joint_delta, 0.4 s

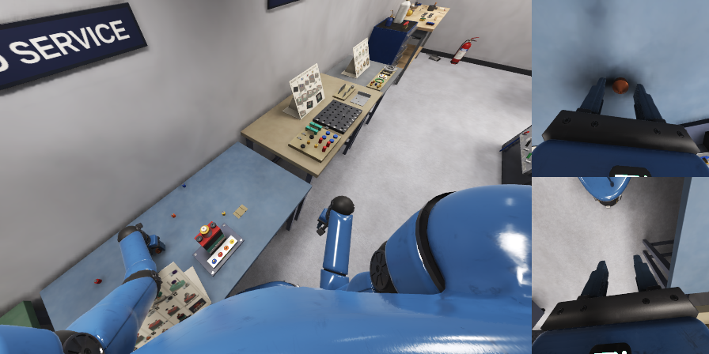R joints 29 -12 118 0 -106 21, 320 -349 954, 0 0 -100, 77 64 0, 46. L joints 33 22 48 0 -70 155, 465 461 803, 0 0 -100, 13 -99 0, 51. Torso joints 828. Base. Camera 101 -17 1745, 58 -14 -80, -24 -97 0

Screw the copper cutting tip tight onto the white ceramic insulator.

L500514457500529500460 B500500500
